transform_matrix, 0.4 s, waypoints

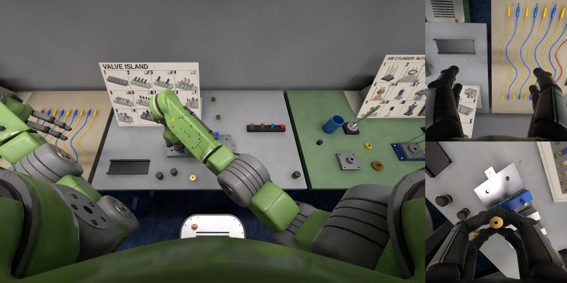R 435 140 102, 0 -1 -100, 87 -50 0, 0, tips 19 -5 146, 18 5 147, -18 6 146, -18 -5 147. L 402 576 252, 0 0 -100, 0 100 0, 126, tips 18 74 147, 18 -74 147, -18 -74 147, -18 74 147. Base. Head 0 62. Camera 98 3 764, 47 0 -88, 0 -100 0
right matrix: 0.496 0.868 -0.002 0.435 0.868 -0.496 -0.006 0.140 -0.006 0.001 -1.000 0.102; gripper: 0.000; thumb: 0.019 -0.005 0.146; index: 0.018 0.005 0.147; middle: -0.018 0.006 0.146; ring: -0.018 -0.005 0.147
left matrix: -1.000 0.001 -0.001 0.402 0.001 1.000 0.001 0.576 0.001 0.001 -1.000 0.252; gripper: 0.126; thumb: 0.018 0.074 0.147; index: 0.018 -0.074 0.147; middle: -0.018 -0.074 0.147; ring: -0.018 0.074 0.147
base: 0.000 0.000 0.000
head: 0.001 1.082

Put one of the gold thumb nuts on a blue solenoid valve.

right matrix: 0.496 0.868 -0.002 0.436 0.868 -0.496 -0.005 0.140 -0.005 0.001 -1.000 0.094; thumb: 0.019 0.004 0.141; index: 0.018 -0.009 0.139; middle: -0.018 -0.008 0.139; ring: -0.018 0.009 0.139
left matrix: -1.000 0.001 -0.001 0.402 0.001 1.000 0.000 0.576 0.001 0.000 -1.000 0.252
head: 0.000 1.081
